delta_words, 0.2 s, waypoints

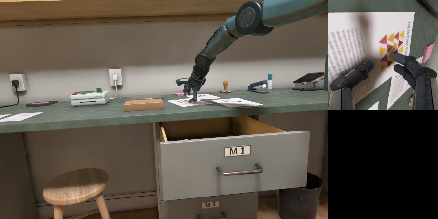R 110 125 956, -22 73 65, -24 -69 69, 29, tips 0 -21 121, 10 22 123, -10 22 123. Camera 336, -1 18 98, 100 5 0

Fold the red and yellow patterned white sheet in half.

R right 1 down 2 near 7 tipnear 1 cw 1 open 6t500494502i500500500m500500500
